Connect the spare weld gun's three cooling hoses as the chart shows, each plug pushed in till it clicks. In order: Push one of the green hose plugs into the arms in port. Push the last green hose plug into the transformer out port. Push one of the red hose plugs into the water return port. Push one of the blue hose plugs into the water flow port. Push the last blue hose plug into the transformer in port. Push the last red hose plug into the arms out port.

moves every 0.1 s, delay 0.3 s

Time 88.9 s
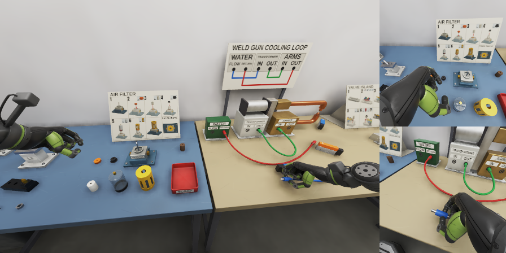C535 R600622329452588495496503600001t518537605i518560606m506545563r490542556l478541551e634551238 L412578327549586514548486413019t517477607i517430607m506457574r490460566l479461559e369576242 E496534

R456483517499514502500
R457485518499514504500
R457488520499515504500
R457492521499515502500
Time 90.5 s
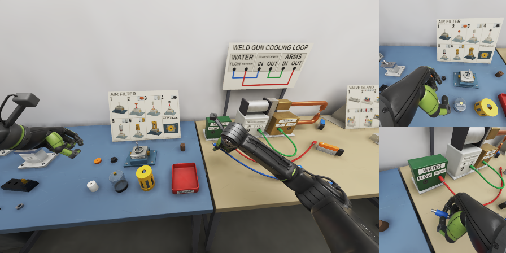C535 R533612366460589523574517565001t518537605i518560607m506545563r490543556l478542551e593595298 L412578327549586514548486413019t517477607i517430607m506457574r490460566l479461559e370576242 E496534

R506504521498518501500
R506504520498518502500
R506503520499519502500
R505504519500518502500
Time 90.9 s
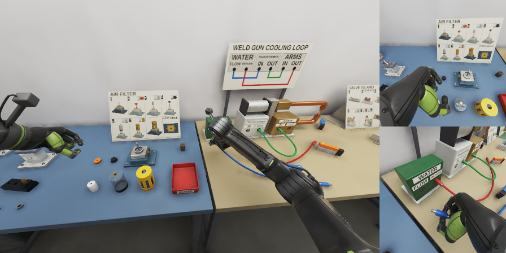C535 R533615376465589530588520543001t518537605i518560607m506545563r490543556l478542551e582594304 L412578327549586514548486413019t517477607i517430607m506457574r490460566l479461559e370576242 E496534

R504503514500515502500
R504502509499511502500
R503501508499507501500
R501499508
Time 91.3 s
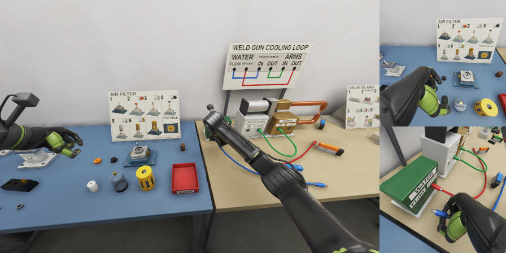C535 R535617386471589536596524517001t518537605i518560607m506545563r490543556l478542551e572592308 L412578326549586514548486413019t517477607i517430607m506457574r490460566l479461559e370576242 E496534

R500499505
hold
hold
hold
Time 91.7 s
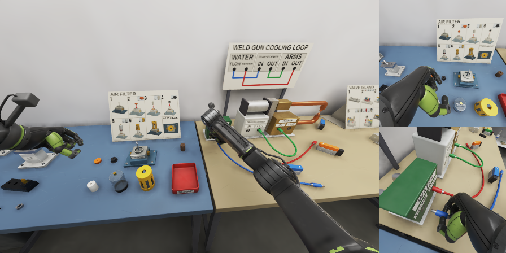C535 R536618390474589537596526505001t518537605i518560607m506545563r490543556l478542551e566589310 L412578326549586514548486413019t517477607i517430607m506457574r490460566l479461559e370576242 E496534

hold
R502499499
R502499498
R502499498
hold
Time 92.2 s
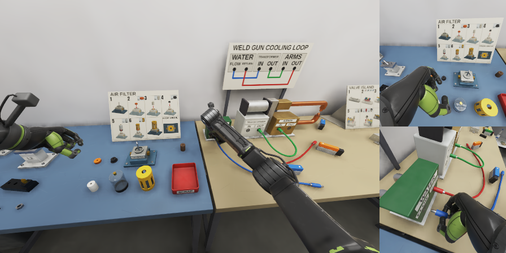C535 R536618391474589538596526506001t518537605i518560607m506545563r490543556l478542551e566589310 L412578326549586514548486413019t517477607i517430607m506457574r490460566l479461559e370576242 E496534

hold
R500501502
R499503505
R499502506
